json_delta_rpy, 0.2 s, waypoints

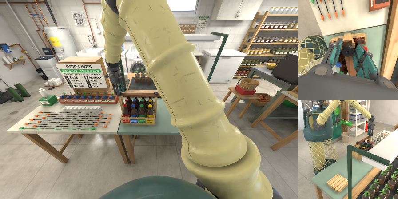R 824 -115 1074, 0 -1 -100, 59 -81 1, 41. Base. Camera 127 -39 1514, 70 -34 -62, -44 -90 0

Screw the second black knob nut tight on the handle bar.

{"arm": {"position": {"x": -0.6, "y": 0.9, "z": 1.2}, "rotation": {"roll": 0.2, "pitch": 0.2, "yaw": 27.6}}, "base": {"forward": 0.0, "left": 0.1, "turn_left": 0.0}}
